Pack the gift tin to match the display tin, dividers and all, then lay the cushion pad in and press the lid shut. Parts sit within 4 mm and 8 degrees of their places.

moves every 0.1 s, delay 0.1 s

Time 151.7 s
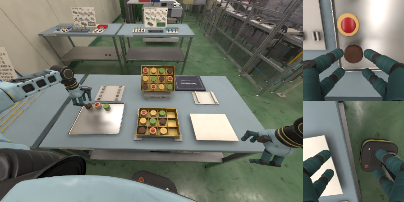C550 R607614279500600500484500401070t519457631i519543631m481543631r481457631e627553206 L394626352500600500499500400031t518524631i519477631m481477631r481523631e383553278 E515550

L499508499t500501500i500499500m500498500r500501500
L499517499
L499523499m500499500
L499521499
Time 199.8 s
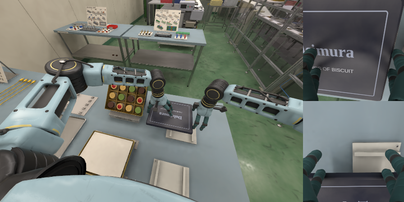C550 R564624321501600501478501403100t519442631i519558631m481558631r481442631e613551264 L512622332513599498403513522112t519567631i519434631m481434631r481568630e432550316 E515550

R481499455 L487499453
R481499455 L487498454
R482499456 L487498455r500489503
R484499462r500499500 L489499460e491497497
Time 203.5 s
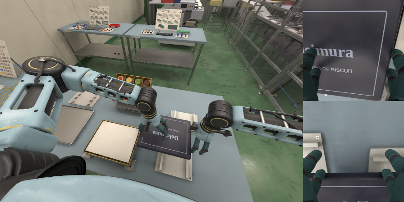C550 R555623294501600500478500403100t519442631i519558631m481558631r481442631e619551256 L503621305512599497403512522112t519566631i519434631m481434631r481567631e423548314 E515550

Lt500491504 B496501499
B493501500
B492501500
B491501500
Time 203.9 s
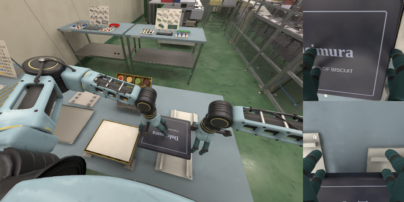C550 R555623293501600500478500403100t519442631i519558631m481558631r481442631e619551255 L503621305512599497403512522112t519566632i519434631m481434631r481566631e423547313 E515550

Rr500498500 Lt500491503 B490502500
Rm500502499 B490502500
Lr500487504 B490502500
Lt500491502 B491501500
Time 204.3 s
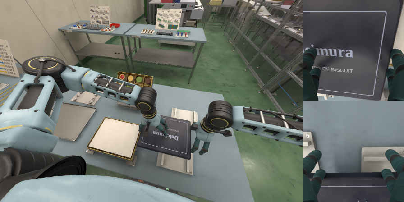C550 R555623293501600500478500403100t519442631i519558631m481558631r481442631e619551256 L503621305512599497403512522112t519566632i519434631m481434631r481566631e423548314 E515550

B493501500
B495501500
B497500500
hold
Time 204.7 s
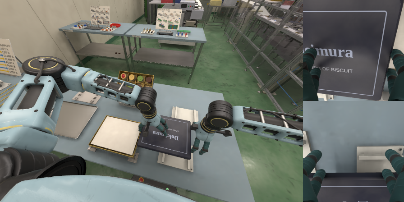C550 R555623294501600500478500403100t519442631i519558631m481558631r481442631e619551256 L503621305512599497403512522112t519566631i519434631m481434631r481566631e422548314 E515550

hold
R487499502 L493499500
R476499504 L482499503
R464499507m500501500 L470500506
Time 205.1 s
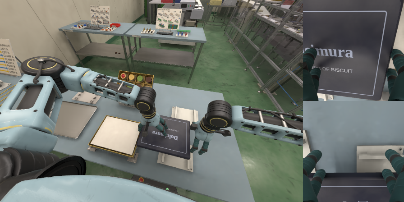C550 R553623294500600500478500403100t519442631i519558631m481558631r481442631e618551256 L501621306512599497403512522112t519566631i519434631m481434631r481566631e421548313 E515550

R456499509r500498499 L462500508
R452499510 L459500509
R452500510 L458500509
R452500510 L458500509
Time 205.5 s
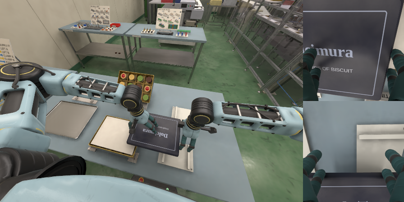C550 R540623297501600499478500403100t519442631i519558631m481558631r481442631e610552267 L488621309513599497403513522112t519566631i519434631m481434631r481566631e409548307 E515550

R452499510m500502500e462501531 L458500508
R452499509 L458500507
R452499507 L458500506
R452500504 L458500503
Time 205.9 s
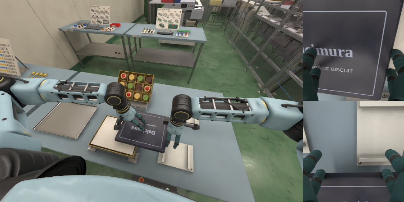C550 R525624300501600499478500403100t519442631i519558631m481558631r481442631e598553277 L473621312513599497403513522112t519566631i519434631m481434631r481566631e395550295 E515550

R451500501 L458500500
R452500497 L458500495t500492503
R452499493 L458500491
R453499489m500502499 L459500487500501500500
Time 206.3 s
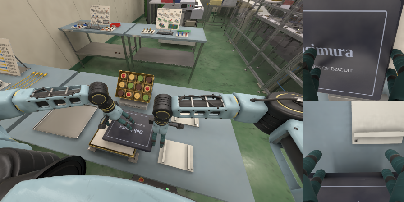C550 R510624300501600499477500403100t519442631i519558631m481558632r481442631e584555284 L457622312513599497403513522112t519566631i519434631m481434631r481566631e385552281 E515550

R455499487r500499500 L461500485
R459499487e464501507 L466500486
R466499488 L473500488e492508462
R478499492 L484500491
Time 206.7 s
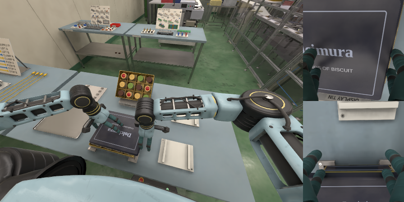C550 R496624296501600499477500403100t519442631i519558631m481558631r481442631e571556288 L444622309513599498403513523112t519566631i519434631m481434631r481566631e379555263 E515550

hold
R495499499 Lr500488504
hold
hold
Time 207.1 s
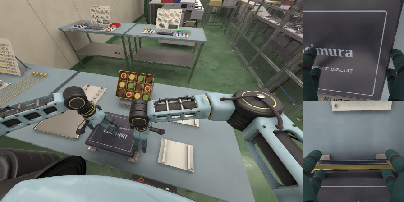C550 R492624295501600500477500403100t519442631i519558631m481558631r481442631e567556288 L440622307512599497403513523112t519566631i519434631m481434631r481566631e378556257 E515550

hold
R497504499 L503505498
R498510500 L503510498
R498512500 L504513498
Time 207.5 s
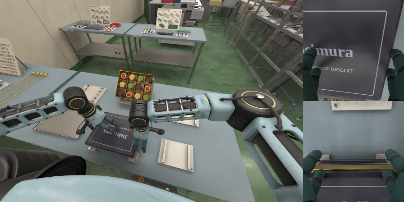C550 R492625295501600500477500403100t519442631i519558631m481558631r481442631e567556288 L440623307512599497403513523112t519566631i519434631m481434631r481566631e378556257 E515550

R498511500 L504511498
R497509500 L504509498
R497508499 L503508497
L503505497
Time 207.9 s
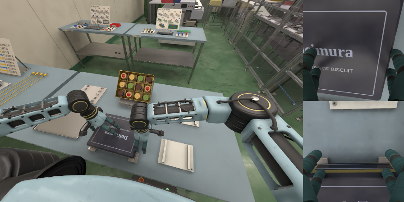C550 R492630295501600500477500403100t519442631i519558631m481558631r481442631e566558288 L440627307512599497403513523112t519566631i519434631m481434631r481566631e378556258 E515550

R498502499m500502499
hold
Rr500499499
hold
R499499499 L503499498
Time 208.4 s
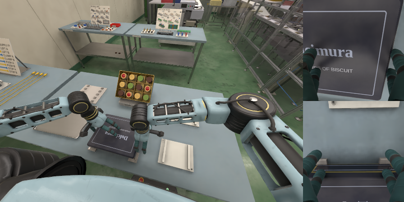C550 R492631295501600500477500403100t519442631i519558631m481558631r481442631e566559288 L440628307512599497403513523112t519566631i519434631m481434631r481566631e378556258 E515550

R503498498 L499499499
R508496497r500499500 L494497500r500488503
R508488497 L494488500t500494502
R504480498 L498480499t500498501
R491483501m500500501 L512482496t500505499r500498501
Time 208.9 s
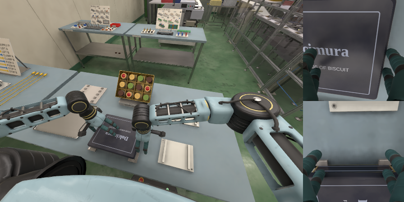C550 R493629295500600500478500403100t519442631i519558631m481559630r481441631e568558288 L438627308513599497404513523109t519559633i519434631m481434631r481558634e378556256 E515550

R479492504m500499501 L523492493t500506498r500506499
R479504504r500501501 L523504494t500505498r500510497
R486510502 L514510496r500509497
R495511500m500499500r500501500 L506511498t500502499
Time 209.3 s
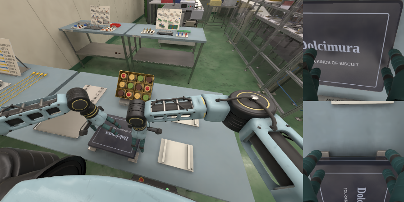C550 R488626296500600500478500403100t519442631i519558631m481559631r481441631e563558289 L443624307513599497403513523112t519564632i519434631m481434631r481560633e378555260 E515550

R499509499 L503508498
R501507498 L502507498
R501508499 L501508498r500501500
hold
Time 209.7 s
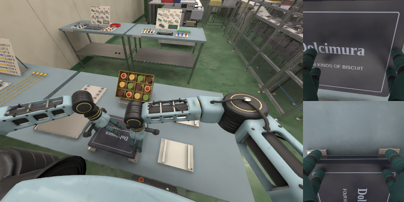C550 R487629297500600500478500403100t519442631i519558631m481558631r481441631e561559289 L445627307512599498403512523112t519567631i519434631m481434631r481566631e379555263 E515550

R501507499r500501501 L499506499499499499500t500498501
Lt500497501
Lr500498501
Rr500502501 Lt500497501
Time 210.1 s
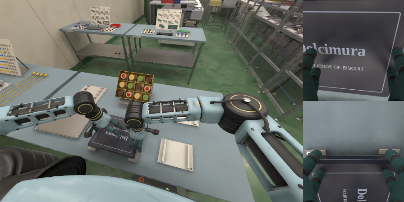C550 R486629297499600500477500403100t519442631i519558631m481558631r481441630e561560289 L444627307510599498403510523112t519568630i519434631m481434631r481567631e378555265 E515550

R501505499 L499503499t500497501
R503497499 L498495500
R506490498 L495488500t500497501
R516488496m500499501r500503501e515489500 L485487503
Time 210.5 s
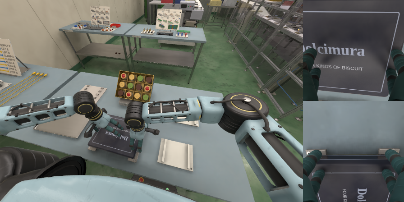C550 R487629297499600500478500403100t519442631i519558631m481558631r481441631e562560289 L444627307510599498403510523112t518566631i519434631m481434631r481566631e379555264 E515550

R525492493m500500501r500501501 L477492503t500500501e496506474
R524505492r500499500 L480505503t500501500e497505482
R514516495 L489515501r500501499
R503519499m500500499 L498518500t500501499
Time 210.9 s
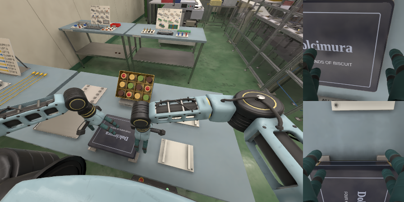C550 R493627295500600500478500403100t519442631i519558631m481558632r481443632e569557288 L438624308513599497403513522112t518565632i519434631m481434631r481565632e378557256 E515550

R496515501 L503515499
R493508501 L507508497
R492502500 L510502496
R494498500 L509497496
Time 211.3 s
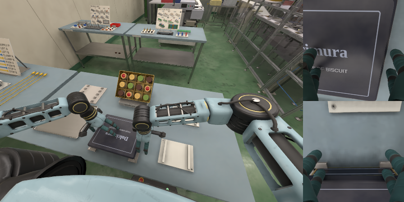C550 R493632295500600500478500403100t519442631i519558631m481558631r481442631e567560288 L438630307513599497403513522112t518566631i519434631m481434631r481566631e378556258 E515550

R496495500 L506495498
Lt500498501r500498501
R497496499
Rm500500501 Lt500496502r500495502
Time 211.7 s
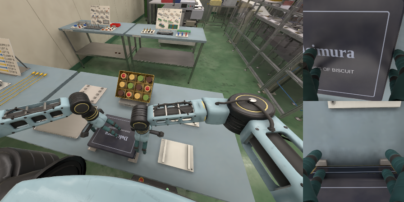C550 R492632295501600500477500403100t519442631i519558631m481558631r481442631e566560288 L440629307513599497403513522112t519569629i519434631m481434631r481569629e378556259 E515550

Lt500495503r500494503
Rr500500499 Lt500494503
R499498499 Lt500493503r500493503
R501500498 L499500499t500492503r500492503
R504501497 L497501500r500492503
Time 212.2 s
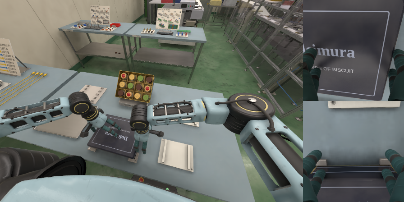C550 R492631295501600499477500403100t519442631i519558631m481558632r481442631e566560288 L440629307513599497403513522112t519569630i519434631m481434631r481569630e378556259 E515550

R507499496m500500499 L494500500t500492502r500492503
R510495496 L492496501t500494502
R510485497 L492485501t500496501
R508473497 L494473501t500501500r500501500
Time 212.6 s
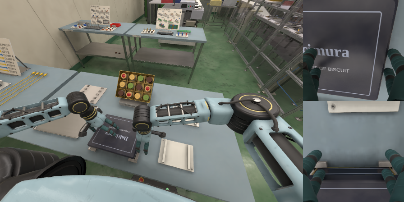C550 R494631295500600500478500403100t519442631i519558631m481558631r481442631e568559288 L438629308513599497403513522111t519561633i519434631m481434631r481562633e378556257 E515550

R511461497r500500501 L490460501t500504499r500504499
R517453495e519475498 L484453502t500505498r500504498
R525452493e525474495 L476452504e500508483
R529456492e528476493 L473456505r500502499e500508486
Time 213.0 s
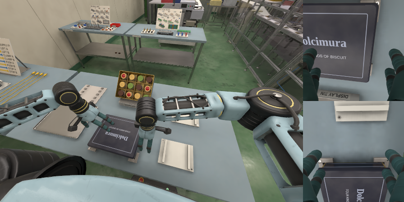C550 R498618294500600500478500403100t519442631i519558631m481558631r481442631e573554287 L433616309513599497403513522112t519565632i519434631m481434631r481565632e378557252 E515550

R527465493 L475465505
R522474494 L480473504
R513485496 L488484502
hold
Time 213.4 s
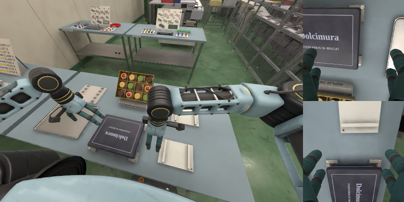C550 R507606292499600500478500403100t519442631i519558631m481558631r481442631e582547285 L425604311513599497403513522112t519566631i519434631m481434631r481566631e378559248 E515550

hold
hold
hold
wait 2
L502499499
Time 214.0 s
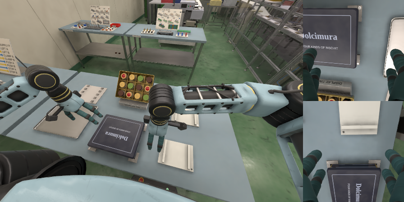C550 R507605292500600500478500403100t519442631i519558631m481558631r481442631e584546285 L424603311513599497403513522112t519566631i519434631m481434631r481566631e378559248 E515550

R502500498
L502499499
hold
hold
hold
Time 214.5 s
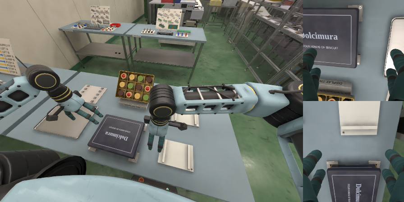C550 R508605291500600500478500403100t519442631i519558631m481558631r481442631e584546284 L424603311513599497403513522112t519566631i519434631m481434631r481566631e378559248 E515550

hold
hold
hold
hold
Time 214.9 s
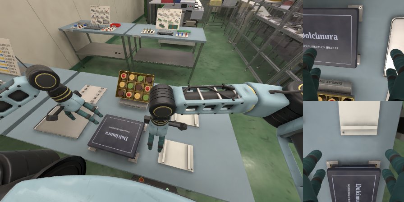C550 R508605291500600500478500403100t519442631i519558631m481558631r481442631e584546284 L424603311513599497403513522112t519566631i519434631m481434631r481566631e378559248 E515550

hold
hold
hold
hold
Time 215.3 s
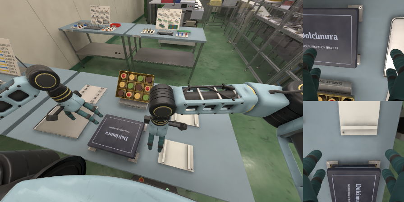C550 R508605291500600500478500403100t519442631i519558631m481558631r481442631e584546284 L424603311513599497403513522112t519566631i519434631m481434631r481566631e378559248 E515550

done
